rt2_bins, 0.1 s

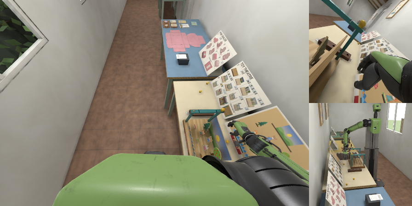R 339 -519 925, 16 -12 -98, 98 -11 17, 34, tips 15 23 125, 24 71 126, 6 71 125, -10 40 66. Base. Camera 117 2 1629, 51 2 -86, 3 -100 0

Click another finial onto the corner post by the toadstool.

0 118 125 125 132 128 135 165 128 128 128 128 128 128 128 128 128 128 128 128 128 128 128
